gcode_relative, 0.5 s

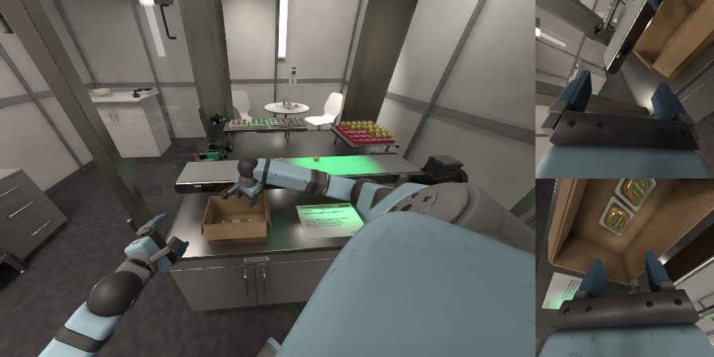R 554 -438 829, 20 -6 -98, 98 5 19, 59. L 540 -138 909, 55 -81 -20, -45 -9 -89, 94. Camera 125 -67 1318, 53 -63 -57, -76 -65 0

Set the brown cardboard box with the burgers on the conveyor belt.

T1 G91 G1 X-24.0 Y-26.5 Z-4.7 A-11.6 B1.7 C16.7 S52.7
T2 G91 G1 X0.1 Y-39.6 Z-65.2 A6.6 B-9.3 C2.2 S94.0
